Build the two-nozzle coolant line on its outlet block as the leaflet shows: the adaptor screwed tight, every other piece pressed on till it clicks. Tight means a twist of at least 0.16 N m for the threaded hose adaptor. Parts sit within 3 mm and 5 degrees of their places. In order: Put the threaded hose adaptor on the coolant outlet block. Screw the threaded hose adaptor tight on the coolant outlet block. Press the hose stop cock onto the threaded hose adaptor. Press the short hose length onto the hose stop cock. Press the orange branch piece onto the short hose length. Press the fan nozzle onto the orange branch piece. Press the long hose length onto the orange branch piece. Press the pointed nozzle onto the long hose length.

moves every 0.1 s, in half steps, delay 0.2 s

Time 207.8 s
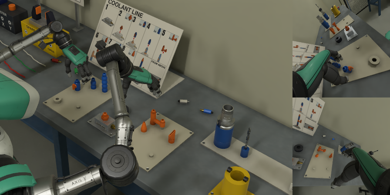C538 R497740560500600500586500550096t515488623i521606624m504606625r487607622l472604602e487730472 L435793655500600500415500553061t515489625i523413625m506413625r490460566l479461559e353760620

L502518499t500498500i500503500m500504500r500500499l501500500
L500516500t500502501i500504500m500504501r500500501
L500516500t499500500m500502500r500500501
L500512500t500499500m500502500r500500501l500500501
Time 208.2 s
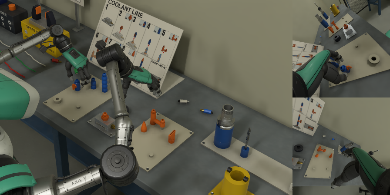C538 R497740560500600500586500550096t515488623i521606624m504606625r487607622l472604602e487730472 L435797655500600500415500553048t515483624i524420625m506420625r490460565l479461559e352762619

L500512500t500500499i500502500m500502500
L500510500t501493499i500505499m500505499r500500499l500500499
L502508499t500499500i500502500m500502500r500499500l500499500
L500506500t500497500i500502500m500501500r500499500l500499500
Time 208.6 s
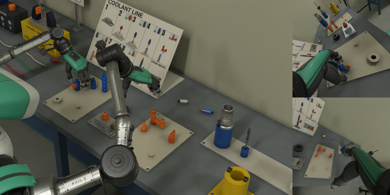C538 R497740560500600500586500550096t515488623i521606624m504606625r487607622l472604602e487730472 L435800655500600500415500553042t515481624i523424625m506423625r490460566l479461559e352762619

Lt500490498i500506499m500505499r500500498l500500499
L500500500t500502500i500501500m500501500r500501500l500501500
hold
Lm500498501r500500501
